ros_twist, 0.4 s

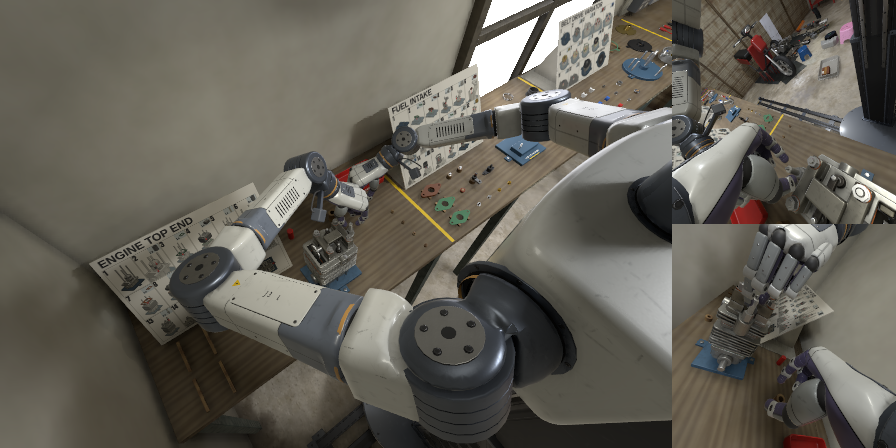R 541 -54 147, -1 24 -97, 27 94 23, 16, tips 23 25 125, 21 67 126, 7 44 74, -10 40 66, -21 39 60. L 449 42 225, 0 1 -100, 49 87 1, 10, tips 15 -29 125, 15 -65 126, 7 -43 74, -10 -40 66, -21 -39 59. Base. Camera 88 344 950, 44 -31 -84, -58 -82 0

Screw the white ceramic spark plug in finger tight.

right_twist: {linear: {x: 0.000, y: 0.000, z: 0.000}, angular: {x: 0.00, y: 0.00, z: 0.00}}
right_gripper: {position: 0.015}
right_thumb: {thumb_x: 0.000, thumb_y: 0.000, thumb_z: 0.000}
right_index: {index_x: 0.000, index_y: 0.000, index_z: 0.000}
right_middle: {middle_x: 0.000, middle_y: 0.000, middle_z: 0.000}
right_ring: {ring_x: 0.000, ring_y: 0.000, ring_z: 0.000}
right_little: {little_x: 0.000, little_y: 0.000, little_z: 0.000}
left_twist: {linear: {x: 0.002, y: 0.000, z: -0.002}, angular: {x: 0.00, y: 0.00, z: 1.63}}
left_gripper: {position: 0.010}
left_thumb: {thumb_x: 0.000, thumb_y: 0.000, thumb_z: 0.000}
left_index: {index_x: 0.000, index_y: 0.000, index_z: 0.000}
left_middle: {middle_x: 0.000, middle_y: 0.000, middle_z: 0.000}
left_ring: {ring_x: 0.000, ring_y: 0.000, ring_z: 0.000}
left_little: {little_x: 0.000, little_y: 0.000, little_z: 0.000}
cmd_vel: {linear: {x: 0.000, y: 0.000}, angular: {z: 0.000}}
